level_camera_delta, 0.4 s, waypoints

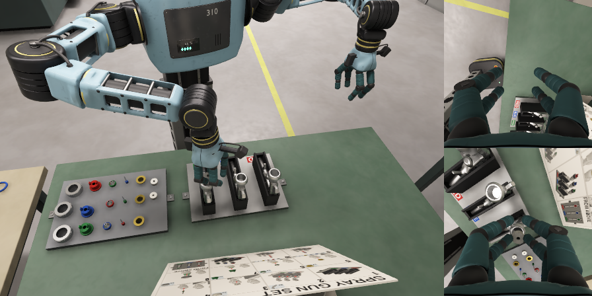R -15 542 364, 12 99 -4, -32 0 -95, 11, tips 18 -14 131, 19 14 131, -19 17 132, -19 -16 132. L 408 500 665, 2 100 -9, 31 -9 -95, 49, tips 19 33 131, 19 -33 131, -19 -33 131, -19 33 131. Base. Camera 715, 1 77 64, 100 -1 0

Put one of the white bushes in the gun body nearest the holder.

R500504500500500499499t500500500i500500500m500488496r500511496 L499500500500500500501t500501500i500499500m500499500r500500500 B500500500
